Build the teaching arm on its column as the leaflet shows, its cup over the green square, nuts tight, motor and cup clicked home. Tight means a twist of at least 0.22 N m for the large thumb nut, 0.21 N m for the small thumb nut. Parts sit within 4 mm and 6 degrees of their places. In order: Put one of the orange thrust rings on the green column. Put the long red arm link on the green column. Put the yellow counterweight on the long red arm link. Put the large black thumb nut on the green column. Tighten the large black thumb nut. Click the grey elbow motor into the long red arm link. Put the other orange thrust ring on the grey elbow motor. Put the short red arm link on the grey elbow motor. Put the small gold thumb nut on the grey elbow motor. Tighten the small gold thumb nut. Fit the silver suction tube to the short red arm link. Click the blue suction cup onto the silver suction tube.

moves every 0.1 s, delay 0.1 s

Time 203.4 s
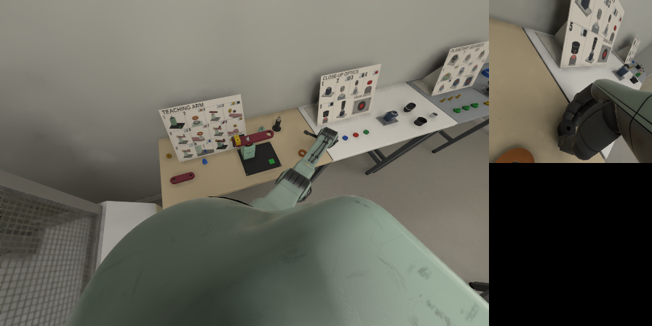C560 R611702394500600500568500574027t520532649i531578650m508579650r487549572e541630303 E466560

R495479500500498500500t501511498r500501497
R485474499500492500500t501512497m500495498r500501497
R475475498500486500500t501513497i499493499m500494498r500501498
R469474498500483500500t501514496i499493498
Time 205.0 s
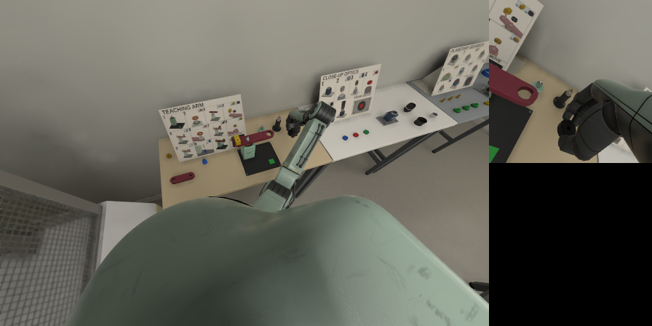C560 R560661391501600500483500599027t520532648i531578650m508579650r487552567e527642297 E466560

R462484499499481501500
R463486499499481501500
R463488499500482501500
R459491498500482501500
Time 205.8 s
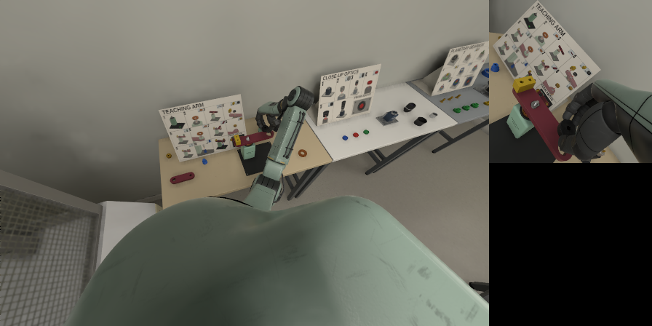C560 R524653390501600500434500575027t520532648i531578650m508579650r487552567e519641303 E466560

R461506499500484501500
R473510499499488501500
R485513499500494500500
R494510500500498500500
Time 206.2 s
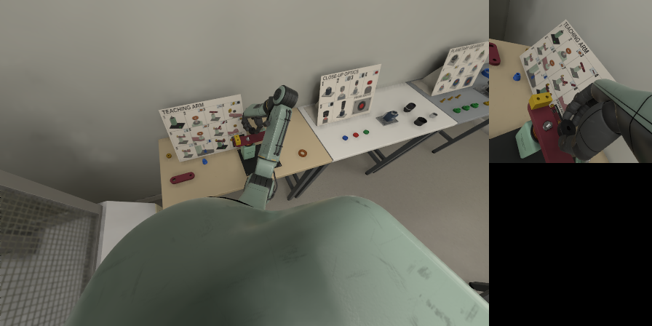C560 R509656389501600500419501559027t520532648i531578650m508579650r487552567e514641305 E466560

hold
R501500500500500501500
hold
R499500499
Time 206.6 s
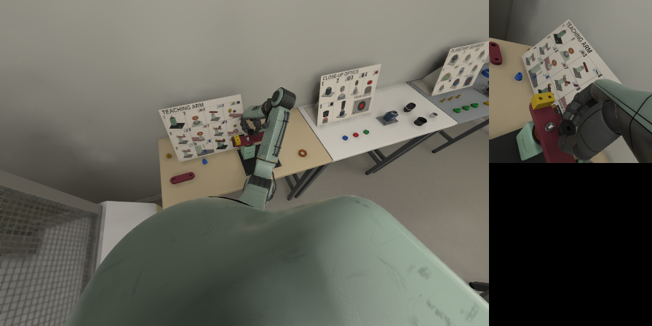C560 R509658389500600500419500558027t520532648i531578650m508579650r487552567e512642304 E466560

R496501494
R492502489t502513497i498492498
R491502488
R493501489
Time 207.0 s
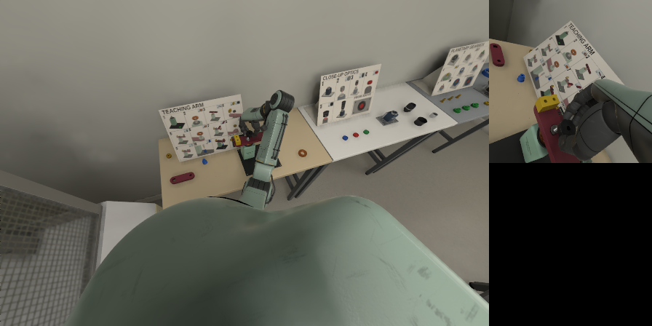C560 R506659386500600500419500558027t520532648i531578650m508578650r487552567e511644302 E466560

R496501493
hold
hold
hold
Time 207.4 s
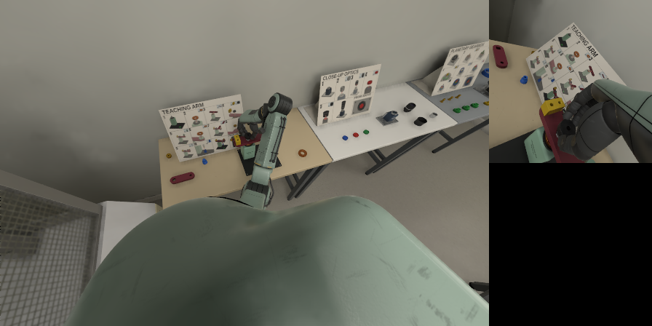C560 R505659384500600500419500558027t520532648i531578650m508578649r487552567e510646300 E466560

R500502500
R500503500
R500504500
R500504500
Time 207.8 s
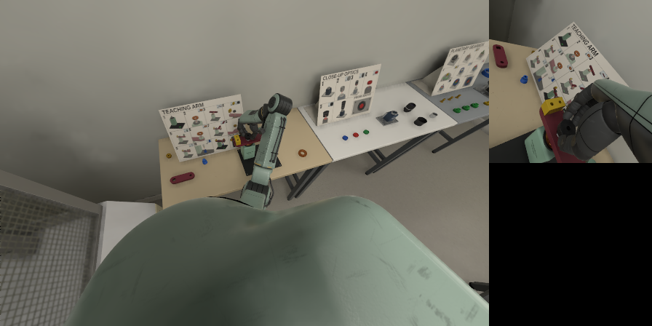C560 R505660384500600500419500558027t520532648i531578650m508578649r487552567e510646300 E466560

R500505500
R500505500
R500504500
R500503500
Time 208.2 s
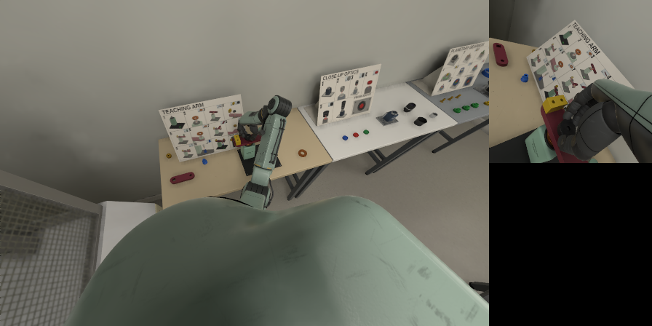C560 R505662384500600500419500558027t520532648i531578650m508578649r487552567e510646299 E466560

R500502499
R500501499
hold
hold
R500501499500520500500t500514497m500493498
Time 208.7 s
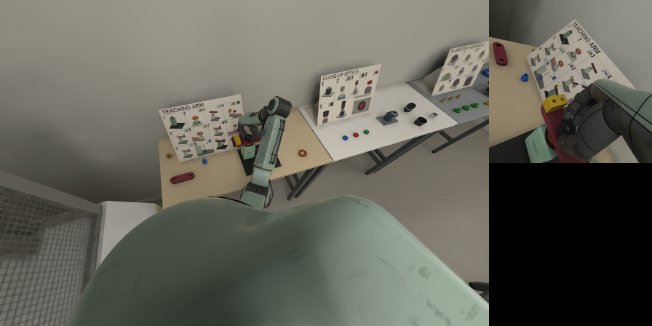C560 R505663384500600500419500558027t520532648i531578650m508578650r487552567e510647298 E466560

R500501499500539500500
R499501499500544500500
R499501500500544500500t501514497
R500501500500543499500
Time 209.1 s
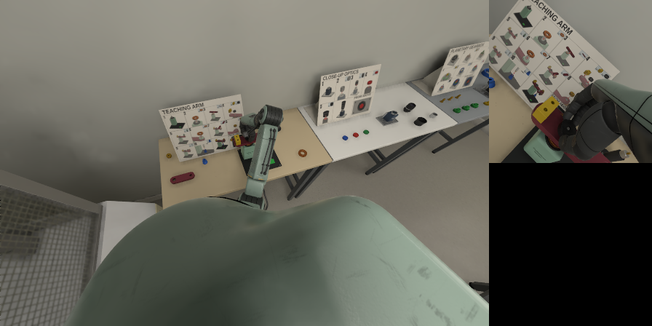C560 R505663384500600500461500592027t519532648i531578650m508579650r487552567e505652290 E466560

R500501499500543499500
R500501499500542499500
R500501499500542499500
R500501499500542499500
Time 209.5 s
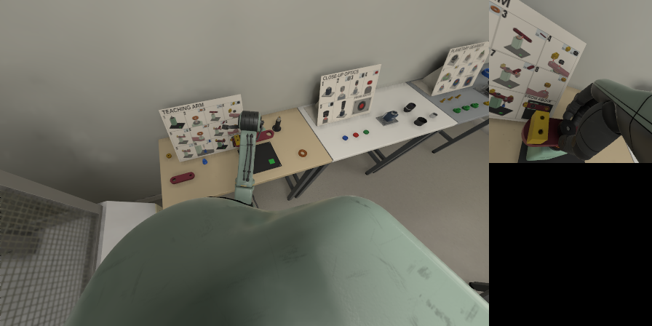C560 R505663384500600500524500597027t519532649i531578650m508579650r487552567e497656284 E466560

R500501500500542499500
R500501500500542499500
R500501500499544500500t502513497
R500501500499539500500t501508499i499495499m500496499
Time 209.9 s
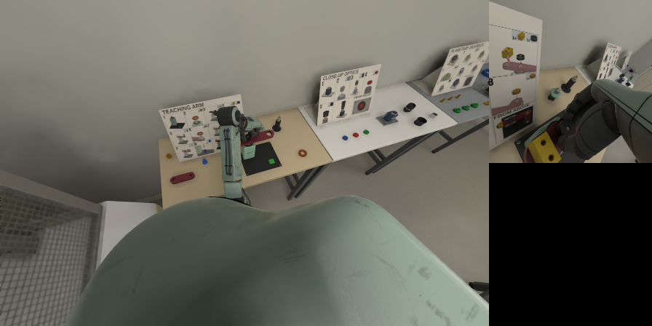C560 R505663384499600501578500563027t519532649i531578650m508578650r487552567e490654289 E466560

R500501499499522499500t500501500i500499500m500499500
R500500499499500499500t499500500i500501500m500501500
R499501499499476500500t500500499i500501500m500501500
R500501499500461500500t500500499i500501500m500501500
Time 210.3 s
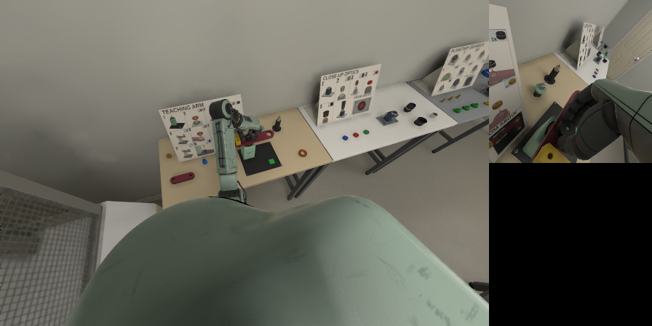C560 R505663384500600499589500546030t520530649i531580650m508579650r487552567e487650294 E466560

R500500500501457500500t500499500i500501500m500501500
R499500500501456500500t499497500i500503500m500504500
R499500500500456500500t499496500
R500499500501457501500t500498500
